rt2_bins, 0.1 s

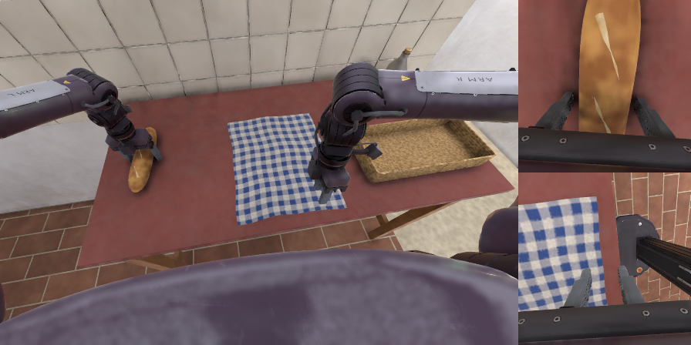R 330 -201 103, -21 0 -98, -98 1 21, 36. L 576 339 15, -1 0 -100, -4 -100 0, 84. Base. Camera 124 -8 592, 51 -6 -86, -13 -99 0

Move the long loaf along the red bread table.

0 128 128 128 128 128 128 172 128 128 128 128 127 128 60 128 128 128
